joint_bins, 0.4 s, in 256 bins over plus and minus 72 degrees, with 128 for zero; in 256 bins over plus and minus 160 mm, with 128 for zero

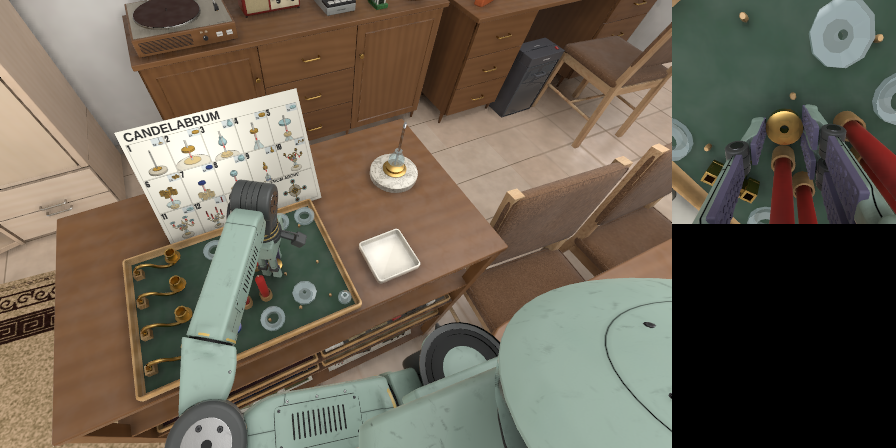R joints -90 101 79 115 75 95 90, 596 218 47, 0 0 -100, -89 46 0, 34. Torso joints 616. Base. Camera 211 206 763, 52 -19 -83, -32 -95 2

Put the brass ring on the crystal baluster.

128 130 125 126 125 131 129 61 128 128 128 128
